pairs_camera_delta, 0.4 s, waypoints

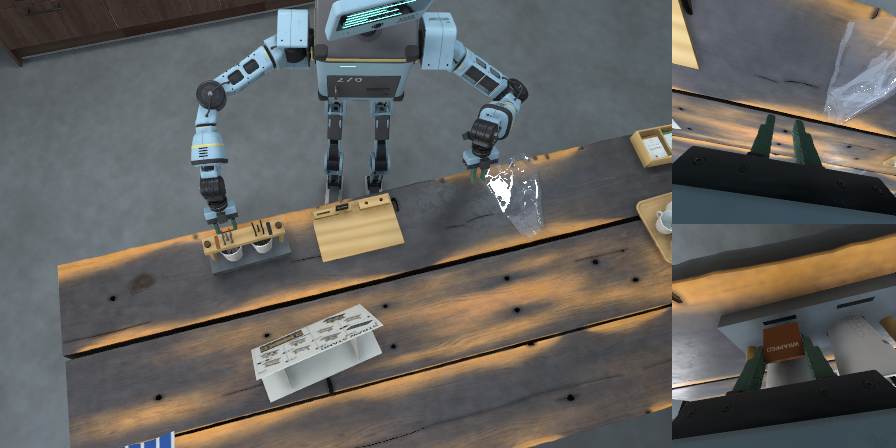R -398 35 2057, 15 80 59, 96 -26 11, 49. L 502 -163 1969, 9 68 73, 97 -23 10, 26. Base. Camera 2741, 0 -40 -92

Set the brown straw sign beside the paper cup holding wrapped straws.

R: position x=+0 y=+0 z=+3 grip=-10 | L: position x=+0 y=+0 z=+0 | base forward=+0 left=+0 turn_left=+0.0
